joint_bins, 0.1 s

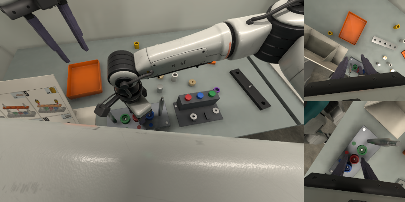R joints 89 -2 -103 102 -93 78 -30, 305 78 48, 0 -1 -100, 71 71 0, 52. L joints 108 55 -86 110 -73 104 -68, 404 251 258, -1 0 -100, 82 -57 -1, 52. Torso joints 404. Base. Head 5 62. Camera 134 6 504, 47 4 -88, 9 -100 0

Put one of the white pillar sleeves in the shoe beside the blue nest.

128 129 128 128 128 128 127 103 122 127 125 118 121 124 117 103 128 128 128 128 128 128
